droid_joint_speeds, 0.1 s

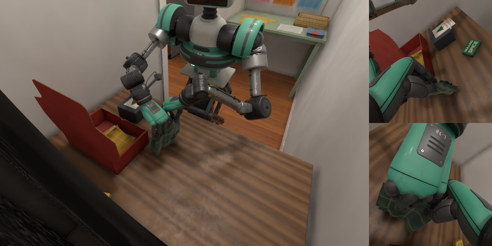R joints 66 11 -48 77 70 -81 -32, 536 58 161, 0 0 -100, 15 99 0, 0, tips 16 36 125, 21 51 126, 5 49 125, -13 47 121, -28 49 109. L joints 45 29 -30 109 72 -93 -31, 450 62 162, 1 0 -100, -14 99 0, 0, tips 14 -38 125, 22 -52 126, 4 -51 126, -13 -49 123, -27 -49 109. Torso joints 260. Base. Camera 922 373 694, -63 -34 -70, -51 86 4

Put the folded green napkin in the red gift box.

[0.01, -0.01, -0.01, 0.00, -0.01, 0.00, 0.01, 1.00, 0.000, 0.000, 0.000, 0.000, 0.000, 0.000, 0.000, 0.000, 0.000, 0.000, 0.000, 0.000, 0.000, 0.000, 0.000, -0.02, 0.02, 0.02, 0.02, 0.01, 0.00, -0.01, 1.00, 0.000, 0.000, 0.000, 0.000, 0.000, 0.000, 0.000, 0.000, 0.000, 0.000, 0.000, 0.000, 0.000, 0.000, 0.000, 0.000, 0.040, -0.071, -0.01]
